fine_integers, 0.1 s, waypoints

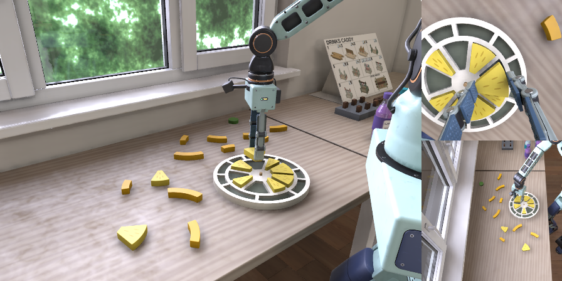R 345 -296 76, 0 0 -100, 42 -91 0, 53. Base. Camera 192 500 466, 31 -85 -42, -94 -34 0
34509,-29606,7579,30679,6763,-3,5302,0,0,0

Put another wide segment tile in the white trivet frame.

34438,-29737,6836,30782,6215,47,4691,0,-3,-3
